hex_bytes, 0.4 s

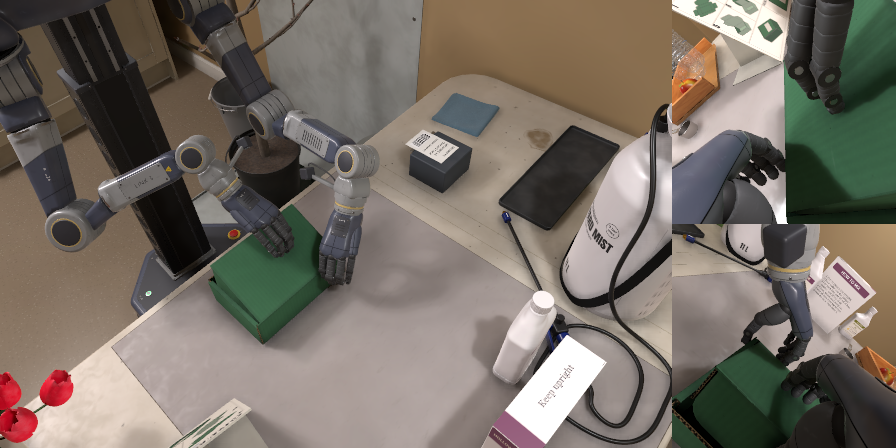R -188 852 685, 11 99 -7, 84 -13 -53, 69, tips 15 8 127, 20 92 126, 4 92 125, -13 91 122, -28 94 108. L -52 902 648, 2 100 5, 38 -6 92, 59, tips 15 -10 124, 21 -84 126, 4 -84 125, -13 -84 122, -28 -86 109. Base. Camera 1719, -5 76 64, 100 6 0

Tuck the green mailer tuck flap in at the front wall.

7EA8A37FB7F37FF7FF3B680C7897E37FA84E7EE8018238078008008008007F380D800800800800800800631800800800800800800800800800800800800800800800800800800
